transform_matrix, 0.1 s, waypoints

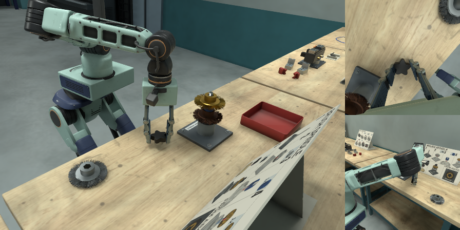R 518 -205 40, 1 0 -100, -79 -61 -1, 47. Base. Camera 884 -724 497, -45 73 -51, 83 55 6
matrix: 0.609 -0.793 0.006 0.518 -0.793 -0.609 0.001 -0.205 0.003 -0.006 -1.000 0.040; gripper: 0.047
base: 0.000 0.000 0.000

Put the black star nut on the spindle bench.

matrix: 0.618 -0.786 0.009 0.518 -0.786 -0.618 -0.001 -0.205 0.006 -0.007 -1.000 0.025; gripper: 0.038
